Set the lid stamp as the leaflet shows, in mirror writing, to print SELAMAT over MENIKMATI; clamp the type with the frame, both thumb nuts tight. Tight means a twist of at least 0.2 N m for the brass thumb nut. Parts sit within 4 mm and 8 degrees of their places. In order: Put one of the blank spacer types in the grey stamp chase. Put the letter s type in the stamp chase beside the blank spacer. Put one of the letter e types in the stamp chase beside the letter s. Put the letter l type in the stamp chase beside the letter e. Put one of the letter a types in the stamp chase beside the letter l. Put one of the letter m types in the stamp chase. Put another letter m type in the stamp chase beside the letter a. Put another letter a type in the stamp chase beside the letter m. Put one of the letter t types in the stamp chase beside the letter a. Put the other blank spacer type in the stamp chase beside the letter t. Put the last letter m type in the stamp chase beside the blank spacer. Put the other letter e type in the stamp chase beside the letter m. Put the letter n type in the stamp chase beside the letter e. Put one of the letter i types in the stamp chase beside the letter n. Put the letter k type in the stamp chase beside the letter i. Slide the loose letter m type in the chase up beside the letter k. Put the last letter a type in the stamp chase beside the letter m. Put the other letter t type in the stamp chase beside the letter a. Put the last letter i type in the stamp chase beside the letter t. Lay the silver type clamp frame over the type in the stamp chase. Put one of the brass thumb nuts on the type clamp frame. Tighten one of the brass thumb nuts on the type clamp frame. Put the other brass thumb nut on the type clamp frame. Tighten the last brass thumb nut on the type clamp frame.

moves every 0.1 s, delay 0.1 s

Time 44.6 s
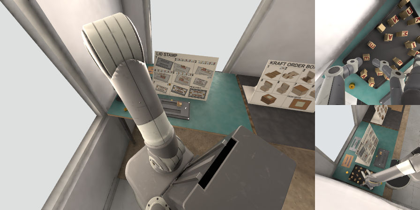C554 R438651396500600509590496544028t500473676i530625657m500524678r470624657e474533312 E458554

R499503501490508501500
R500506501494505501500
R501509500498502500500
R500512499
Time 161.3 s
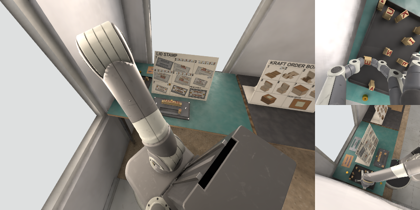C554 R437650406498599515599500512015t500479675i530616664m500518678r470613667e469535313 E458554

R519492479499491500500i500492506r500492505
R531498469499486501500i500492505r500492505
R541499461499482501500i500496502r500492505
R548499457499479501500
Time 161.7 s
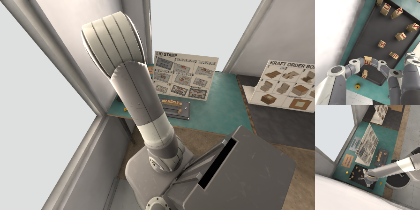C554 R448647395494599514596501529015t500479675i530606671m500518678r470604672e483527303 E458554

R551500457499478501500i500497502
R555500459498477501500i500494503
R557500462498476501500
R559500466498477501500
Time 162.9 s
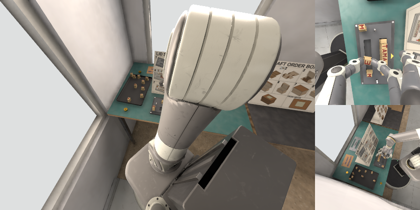C554 R525647355482598495523509597015t500479675i530596676m500518678r470595676e513521283 E458554

R518516499499495498500
R508517500499498499500
R503514500
R501508500
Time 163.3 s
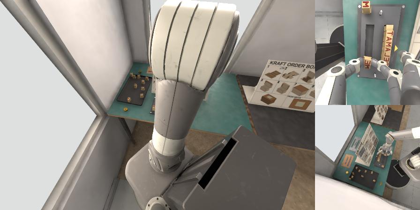C554 R530653355484598493519510598015t500479675i530596676m500518678r470595676e509522292 E458554

hold
hold
hold
hold
R500501501500492500500
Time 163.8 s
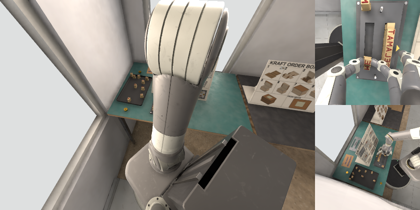C554 R530654355484598493519510598015t500479675i530596676m500518678r470595676e508522292 E458554

R500501501500486500500
R499502501500491499500
R500503500
R501504500500500500500
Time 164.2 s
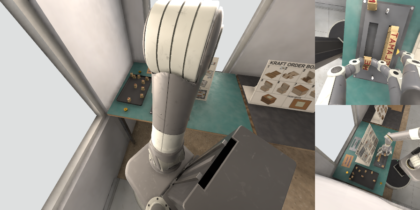C554 R530655355486599491506510599015t500479675i530596676m500518678r470595676e507522295 E458554

R501504501
R501503499503500500500
R502503497506500499500
R503503497507500498500
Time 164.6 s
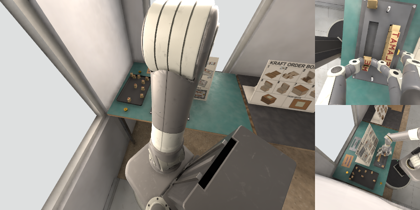C554 R531657355486599494506507600015t500479675i530596676m500518678r470595676e508522293 E458554

R503503497507500498500
R502502498505500499500
R502500499503500500500
R501500500
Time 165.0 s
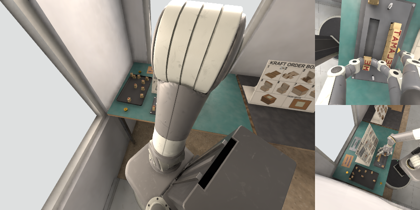C554 R532658354488599503506498600015t500479675i530596676m500518678r470595676e511521287 E458554

hold
hold
R500500500
Rt500507498i500499500m500490497
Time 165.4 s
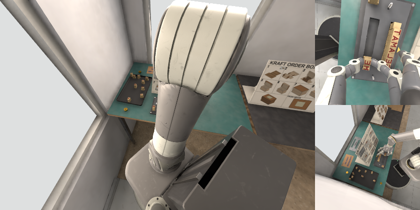C554 R532658354487599503506497600015t500479675i530596676m500518678r470595676e511521287 E458554

R500501500t500502499m500496499
Rt500499500i500501500m500501500
Rt500498500i500501500m500502500
R500499500t500497500m500503500
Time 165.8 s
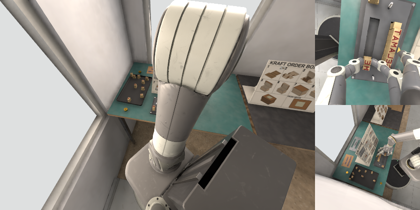C554 R532658354487599503506497600018t500478676i530596676m500519678r470595676e511521287 E458554

Rt500496500m500504500
R500497500i500502499r500502499
R500490500i500514492m500503500r500513493
R499483500i500520487r500520489
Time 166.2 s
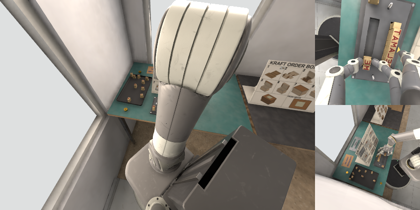C554 R532657354488599503506497600025t500475676i530597676m500523678r470596675e512521284 E458554

R495480499t500499500i500520487r500517490e515501474
R488481499i500515489r500516489
R475489498499500499500i500509493r500511492
R462497498499501499500i500504496r500509493
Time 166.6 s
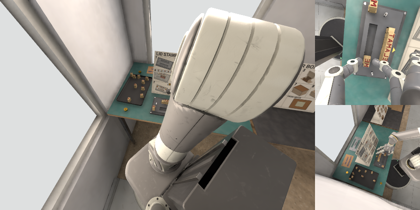C554 R528649354488599504506497600027t500474676i530621660m500524678r470618662e518522273 E458554

R447500501499502499500i500504496
R438499504499502498500
R434500509500502498500i500503497r500501499
R433501515500502499500
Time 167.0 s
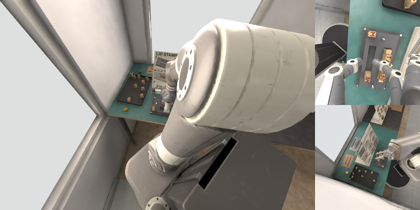C554 R500648356492600503509498600027t500473676i530620661m500524678r470624657e516521274 E458554

R436500523499502499500
R439500531499502499500i500503497
R444500540500502499500i500503497
R450500548500502499500i500503497
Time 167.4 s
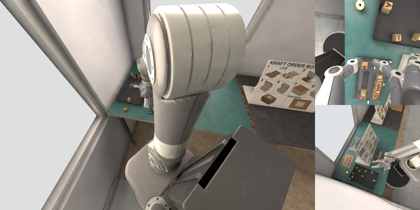C554 R477648366495600501512499599027t500473676i530618662m500524678r470624657e501522291 E458554

R458500555500502499500i500503497
R465501559500502499500i500503497
R473501563500502499500i500504496
R480501564500502499500
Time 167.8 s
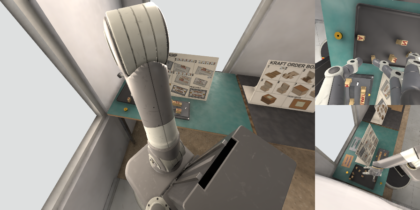C554 R459648390499600500515500599027t500473676i530616665m500524678r470624657e483530311 E458554

R488501557i500506495
R493503546501501500500
R497505531
R499507518i500505496
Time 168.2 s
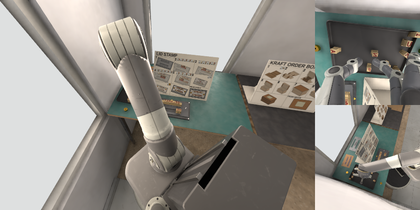C554 R453649412500600499518501598027t500473676i530618663m500524678r470624657e475540326 E458554

R501505508i500505496
Ri500505496
Ri500504496
Ri500503497
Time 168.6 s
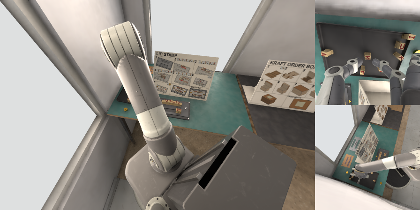C554 R453651415500600500517500598027t500473676i530622659m500524678r470624657e474541328 E458554

hold
hold
R500504500500501500500
R501510500500502500500
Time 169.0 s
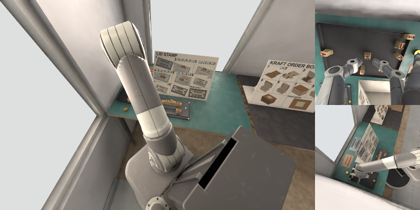C554 R453651415500600500518500598027t500473676i530624657m500524678r470624657e474541328 E458554

R501514500
R501514501
R500512500
R500509500
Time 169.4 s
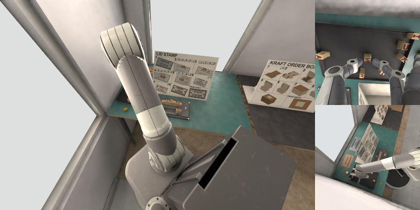C554 R453657415500600500519500598027t500473676i530624657m500524678r470624657e473543330 E458554

R500505500
hold
hold
hold
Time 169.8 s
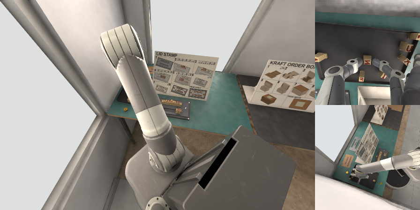C554 R453659415500600500519500598027t500474676i530624657m500524678r470624657e473543330 E458554

Rt500505500m500495500
hold
Rm500495500
Rt500505500m500495500
R500499500t500505500m500495500
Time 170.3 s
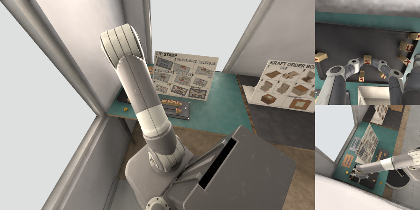C554 R453659415500600500519500598018t500478676i530624657m500519678r470624657e473543330 E458554

R500497500t500501500m500497499
R500490500t500504498i500496503m500491496r500496503
R500482499t500507497i500493506m500486494r500493506
R500475498t500509496i500492506m500486494r500492506
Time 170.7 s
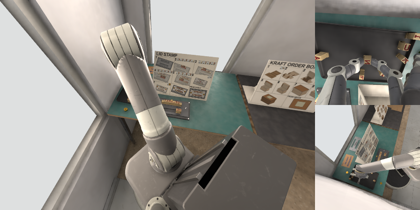C554 R453654415500600500519500598015t500479676i530621660m500518678r470621660e474541328 E458554

R500474495t500510496i500492506m500485494r500492506
R501481484499500500500i500492506r500492506
R503491471t500509497i500492505r500492505
R507498457i500492505r500492505
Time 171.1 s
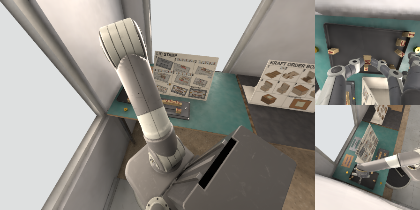C554 R454646405500600500519500598015t500480675i530610668m500518678r470610668e477536321 E458554

R511499446498500500500i500492505r500492505
R518499439i500492505r500492505
R525500438497500500500i500492505r500492505
R533500441i500491504r500491504
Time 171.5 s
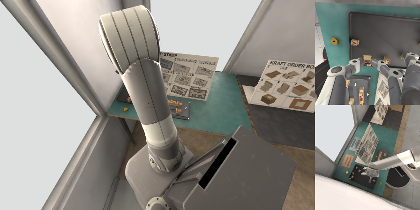C554 R463646379499600498519502598015t500480675i530601673m500518678r470601674e489526303 E458554

R540500446497500500500
R548500453497500500500i500495502r500495502
R556500461496500499500
R561500471
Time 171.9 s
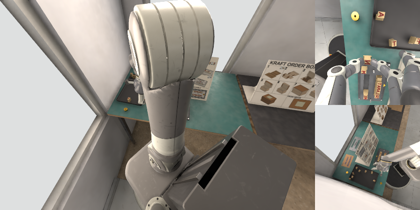C554 R482646361499600495519505598015t500480675i530595676m500518678r470595676e505521286 E458554

R565500480497500500500
R567499488497500500500
R566500495497500499500
R557501500
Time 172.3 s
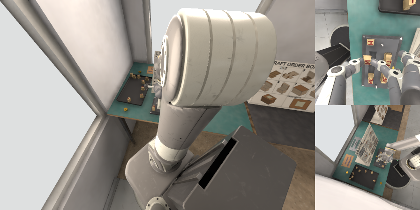C554 R511646355497600492519508598015t500480675i530594676m500518678r470594676e513521279 E458554

R546502503498500499500
R531508503
R518516503
R508517502
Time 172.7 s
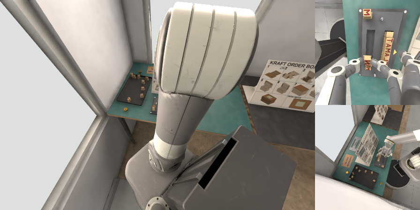C554 R525650356497599490519510598015t500480675i530594676m500518678r470594676e510521286 E458554

R502514501
R501508500
hold
hold
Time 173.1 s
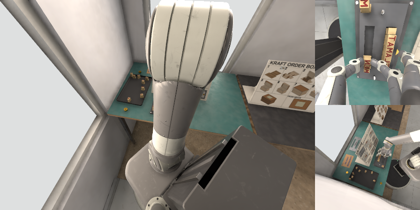C554 R526654356498600490519510598015t500480675i530594676m500518678r470594676e508521290 E458554

hold
hold
R500502501500499499500
R501504501500498499500
R501504501500499499500
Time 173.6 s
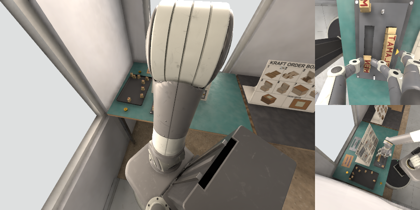C554 R526655356499600491518510598015t500480675i530594676m500518678r470594676e508521291 E458554

R501503500
R502503499503500499500
R502504498506500499500
R503503497507500499500
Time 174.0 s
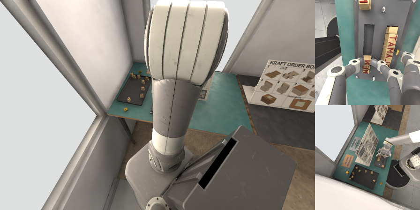C554 R527657356500600495517505598015t500480675i530594676m500517678r470594676e509521288 E458554

R503503497507500499500
R502502498505500499500
R502500499503500499500
hold
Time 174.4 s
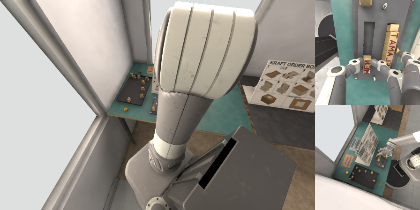C554 R528657355502600502517498598015t500480675i530594676m500518678r470594676e512521283 E458554

hold
hold
hold
hold
R501500501
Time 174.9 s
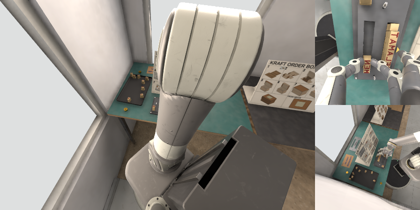C554 R528657355502600502518497598015t500480675i530594676m500518678r470594676e512521283 E458554

hold
hold
R500501500t500507498m500489497
Rt500502499m500496499
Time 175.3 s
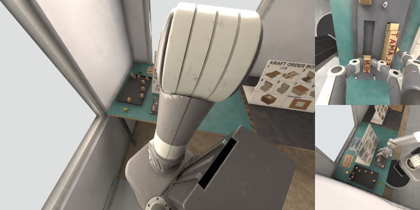C554 R528657355502600502517497598014t500480675i530594676m500517678r470594676e512521283 E458554

Rt500499500m500501500
R501500501t500498500m500502500
R501499500t500497500m500503500
R500497500t500496500m500504500
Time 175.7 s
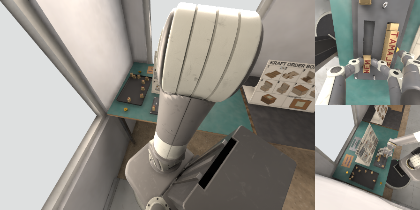C554 R528657355502600502517497598019t500477676i530594676m500519678r470594676e512521282 E458554

R500491500
R499484500i500513494m500503500r500513494
R495481501i500517491m500502500r500517491
R489481504500499500500i500517490r500517490
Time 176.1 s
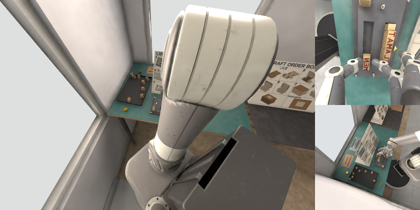C554 R528652355502600503518497598026t500474676i530601673m500523678r470601673e515521276 E458554

R477489510499494499500i500516489m500501500r500516489
R465497516499487498500i500514490r500514490
R454500525499475497500i500510492r500510492
R447500532499463495500i500505495r500505495
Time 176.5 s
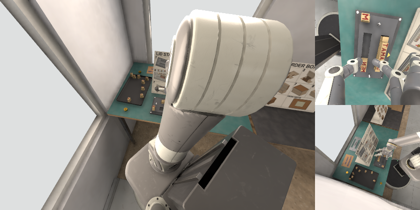C554 R516648361504600502503498600027t500474676i530621660m500524678r470621660e512521281 E458554

R445500538500456494500t500499500r500502498
R447500542501456495500r500503497
R452500547502464496500i500503497r500503497
R457501552503475498500i500503497r500505496e464510535
